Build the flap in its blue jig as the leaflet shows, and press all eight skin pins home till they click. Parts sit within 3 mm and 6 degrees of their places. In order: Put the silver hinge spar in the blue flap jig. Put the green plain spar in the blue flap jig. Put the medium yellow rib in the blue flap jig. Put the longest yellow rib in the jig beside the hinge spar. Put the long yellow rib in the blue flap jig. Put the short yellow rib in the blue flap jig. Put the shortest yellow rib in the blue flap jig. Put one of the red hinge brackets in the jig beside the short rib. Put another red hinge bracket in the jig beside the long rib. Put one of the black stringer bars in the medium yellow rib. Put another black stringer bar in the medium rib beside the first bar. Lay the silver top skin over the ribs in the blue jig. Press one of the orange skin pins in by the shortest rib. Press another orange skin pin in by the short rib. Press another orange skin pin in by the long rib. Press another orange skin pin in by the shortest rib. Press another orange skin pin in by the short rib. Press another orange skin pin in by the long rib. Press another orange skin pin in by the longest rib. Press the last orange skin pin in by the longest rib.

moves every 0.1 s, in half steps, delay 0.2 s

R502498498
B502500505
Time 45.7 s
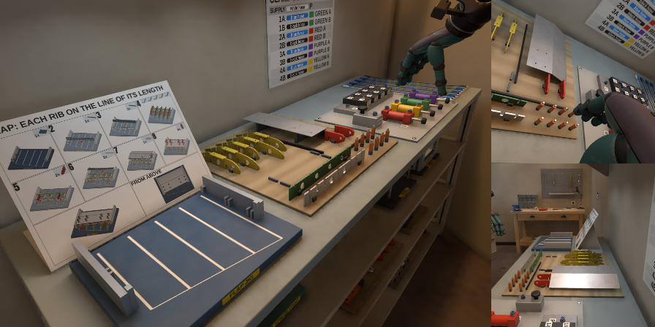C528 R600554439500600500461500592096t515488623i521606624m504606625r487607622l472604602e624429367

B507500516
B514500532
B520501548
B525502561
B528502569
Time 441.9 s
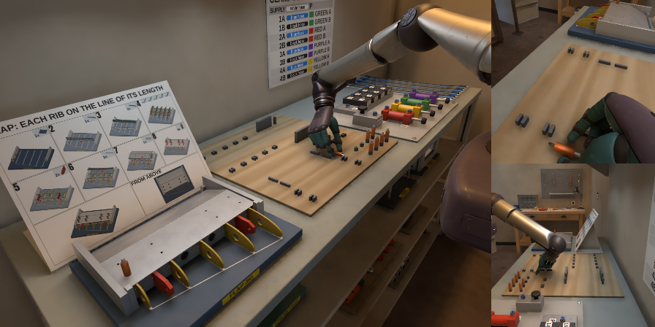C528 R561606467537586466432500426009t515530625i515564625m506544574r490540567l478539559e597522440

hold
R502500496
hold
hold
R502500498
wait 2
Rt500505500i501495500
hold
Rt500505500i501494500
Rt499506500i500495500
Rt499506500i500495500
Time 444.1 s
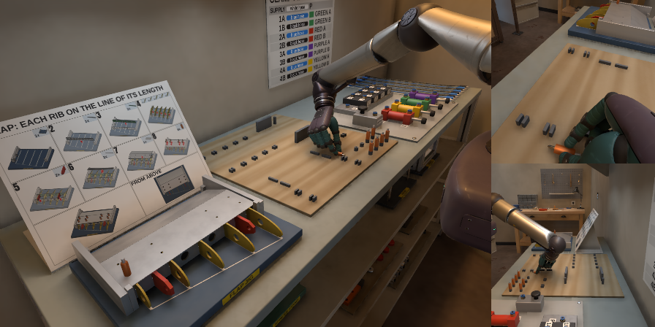C528 R561606467537586466432500426000t515536625i516556625m507544570r490540562l479540556e597522440

Ri501494498m500500499
R502500498t500508498i501493497r500501499l500500499
Rt500509498i501492497m500500498r500501498
Rt501510497i501492497m500500497r500501498l500501498
Rr500501498
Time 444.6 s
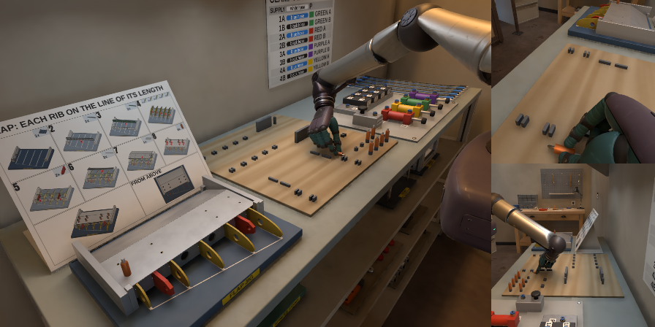C528 R561606467537586466432500426000t516536625i517555625m507544568r490541560l479540555e597522440

R500496498t501510497i501491497m500501498r500501498l500501498
R500494498t501511497m500501498
R500488498i502490497r500500498
R502484498t500508498i501493498
R502482498t501504499i501495499m500500501r500500501
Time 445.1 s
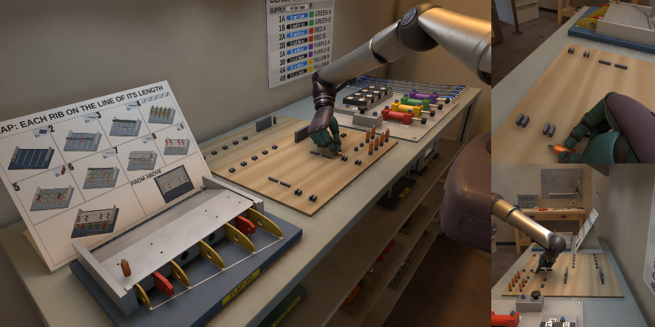C528 R561606467537586466432500426000t515537625i516555625m507545564r490543557l478542552e597522440

R502480498m500499502l501499502
R502480498t500505499m500499503r500499503
R502480498t499505499i500497499
R500500498t500506498i501495498r500500501
R500504498t500506498m500500499r500500499
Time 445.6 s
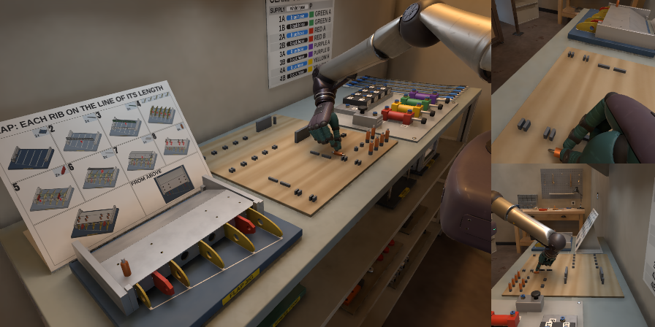C528 R561603467537587466432500426000t516540624i517552625m507544566r490542558l479541553e598520440

Ri501495498l500500499
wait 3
Rt500504499i500497499m500500501r500500501l500500501
Rt500499500i499501500m500500504r500499504l500500503
Rt500495500i499506500l500499503
Rt500494500i499506500m500498505l501498504
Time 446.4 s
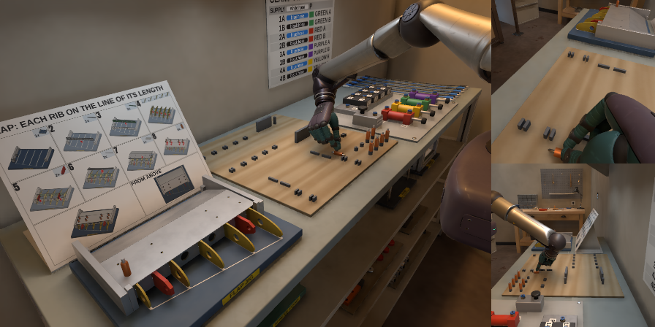C528 R561603467537586466432500426000t515541624i517553625m507544566r490541559l479540553e597520440

Rm500499504r500500502l501498503
Rt500496501i500504501r500500502
R502502496t500497500i500503500m500501502r500500502l500500501
R502504496r500500502
R502508494r500500502l500501501
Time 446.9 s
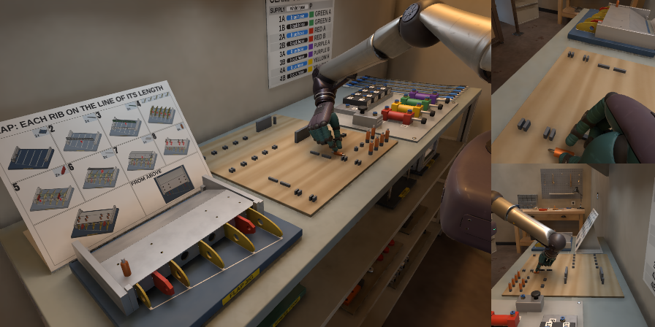C528 R561603467537586466432500426001t515535624i516559625m507543573r490540564l479538558e597520440

R502510494
R502512496
R502510496
R502508498
R502504500
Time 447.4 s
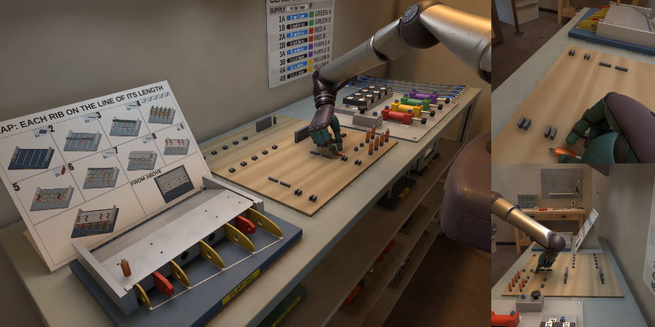C528 R561605467537586466432500426004t515533624i516561625m507544574r490540566l479539559e598520440

R504502502
R506500504
R506500506
R508500506
R508500506
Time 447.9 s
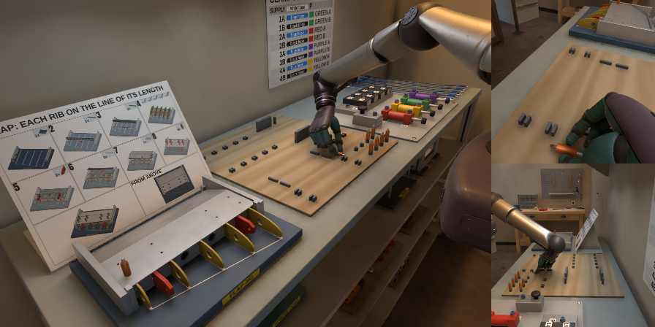C528 R562606467537587466432500426004t515533624i516561625m507544574r490540566l479539559e597522440

R508500506
R508498506
R508500506
R508498504
R506498504
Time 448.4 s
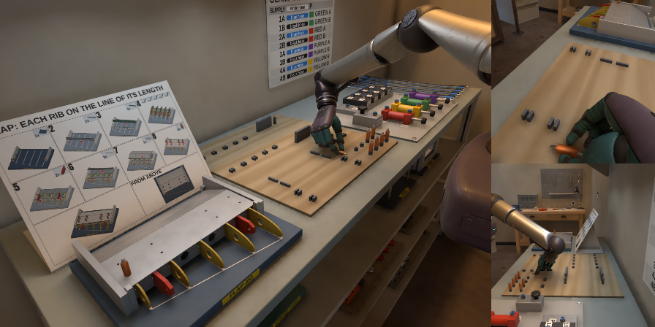C528 R563606469537587466432500426005t515533624i516561625m507544574r490540566l479539559e597523440

hold
R502498502
R502498500
R502498500
hold
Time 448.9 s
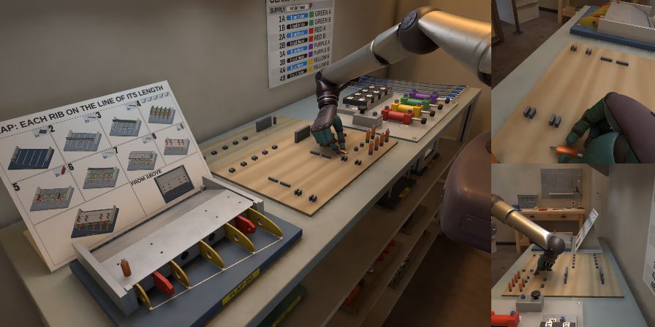C528 R564606470537587466432500426005t515533624i516561625m507544574r490540566l479539559e598524441

hold
R502498498
hold
hold
hold
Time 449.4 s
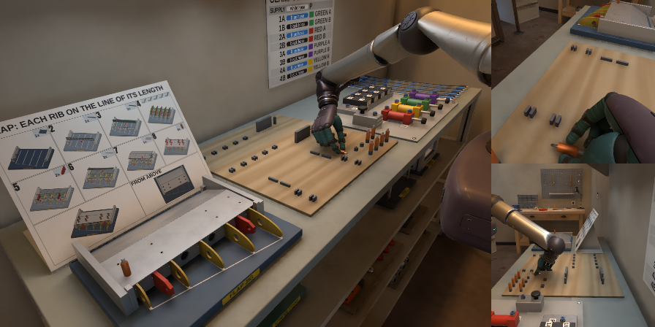C528 R564606470537586466432500426005t515533624i516561625m507544574r490540566l479539559e597524441

R500496498
R500492496
R500486496
R500484496
R502482498
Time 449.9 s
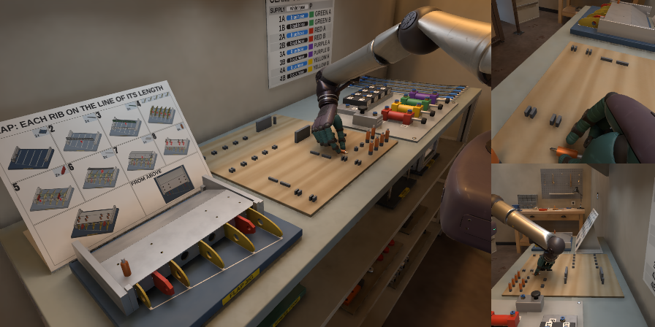C528 R564606470537586466432500426005t515533624i516561625m507544574r490540566l479539559e598524441

R502480498502500502500
R502478496506500508500
R502476496513500515500
R502474494519500521500
R504474494523500525500
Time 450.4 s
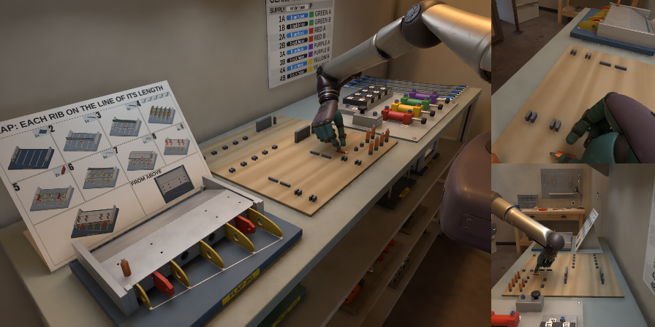C528 R564603470536587467432500426005t515533624i516561625m507544574r490540566l479539559e599520440

R504474494525500529500
R504476496527500529500
R504476496528500531500
R504476496525500529500
R504478494523500529500
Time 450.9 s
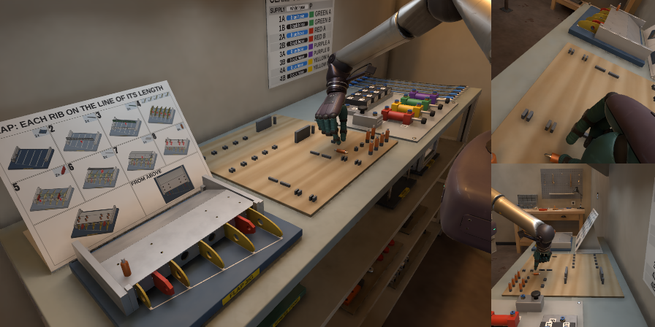C528 R564598470520596482433500426005t515533624i516561625m507544574r490540566l479539559e609507438

R502480494521500525500
R502484494519500521500
R502488496515500515500
hold
hold
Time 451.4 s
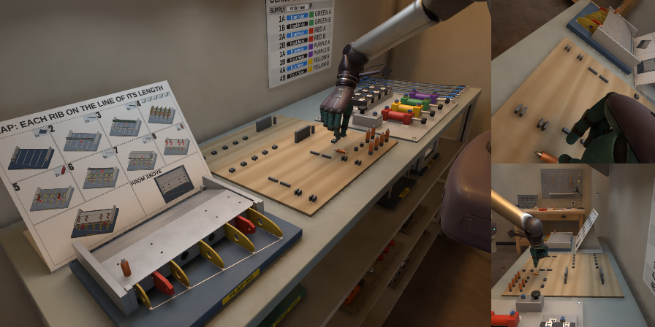C528 R564595470503600497433500426005t515533624i516561625m507544574r490540566l479539559e620498433

R500498498502500502500
hold
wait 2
Rt500498501i499502501
Rt500489503i499513503
Rt500474502i499528502
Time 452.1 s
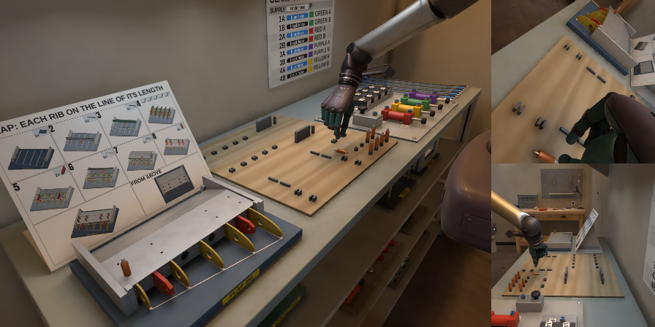C528 R564594470500600500433500426005t515533624i516561625m507544574r490540566l479539559e623497432

Rt500464499i499533499
Rt500468496i500529495
Ri501517496
hold
Rt500497499
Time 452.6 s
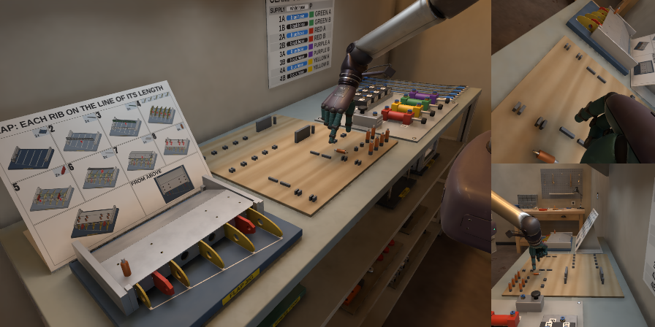C528 R564594470500600500433500426059t515496625i514598626m507544574r490540566l479539559e623497432

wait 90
R502502498500498500500t500504502i500499501
R502506498500496500500t501511502i500494502
R502510498500494500500i500488502
R500514500500490500500t500510500i500488501
R500514500500488500500t500509495i500492499
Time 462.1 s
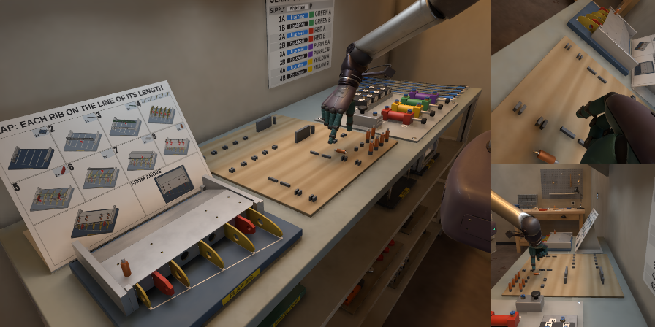C528 R564594470500600500433500426069t515490624i515605624m507544574r490540566l479539559e623497432

R500516500500488500500t500510490i500496497
R502518498500490500500t500512484i499493488
R502520498t500511486i500489482
R502524498502494500500t500508492i501490485
R500526498t501509497i502490493
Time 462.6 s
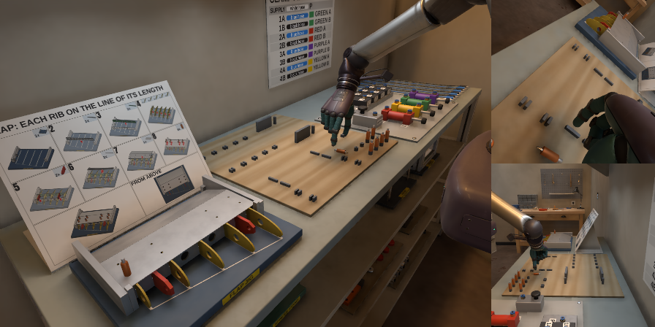C528 R564598471500600500438500421038t516511614i515586622m507544574r490540566l479539559e621500434

R500528498t501511499i501490499
R500526498500500500500t500503500i500499500
R500524498t500500499i500499499m500500499r500500498l500500499
R502522498t501503500i501495500m499500500r499500500l500500501
R502522498t501501500i501495500r500500501l500500501
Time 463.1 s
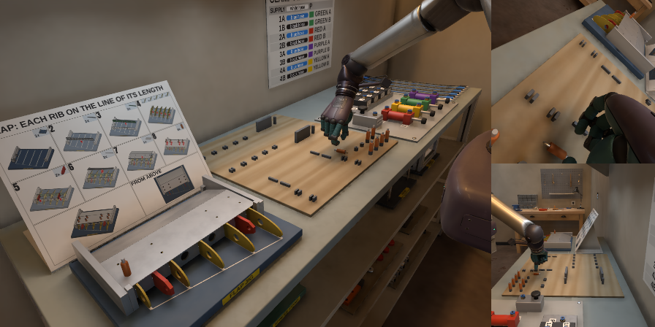C528 R564603471500600500440500420016t517526606i517570608m507544574r490540566l479539559e620503435

R502522498t500502500i500496500m500500501r500500501
R500522498t500502500i500497500
R500520498
R498516498t500499500i500499500
R500510498t500502499i500497499m500500498r500500498l500500498
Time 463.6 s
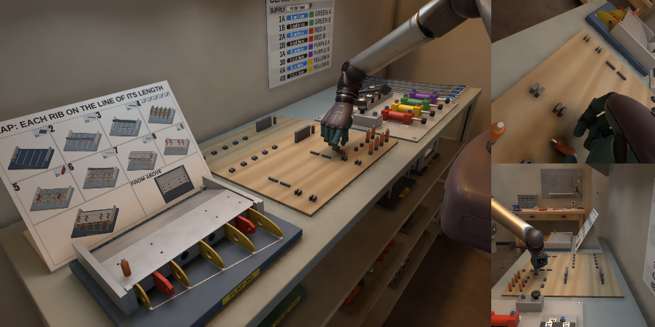C528 R564607471500600500440500420012t517528606i517566607m506543574r490540566l479539560e620506436

Rt500499500i500499500m499500500r500500499l500500499
Rt500503499i500497499m500500499r500500499l500500499
R500500496t500501501i500501501m500500501r500500501l500500501
hold
hold
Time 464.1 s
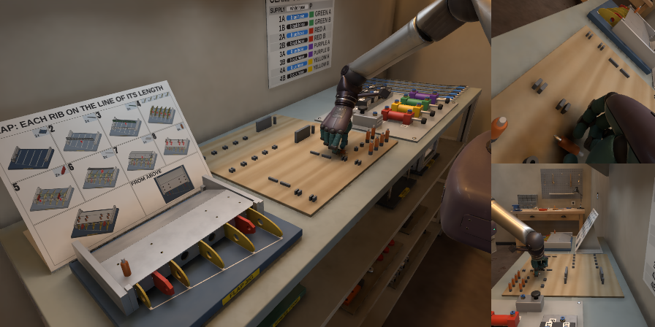C528 R564610471500600500440500420009t517529606i518563607m506543573r490540565l479539559e620508437

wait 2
R502500498
R502500500
R502502500
hold
R500502498
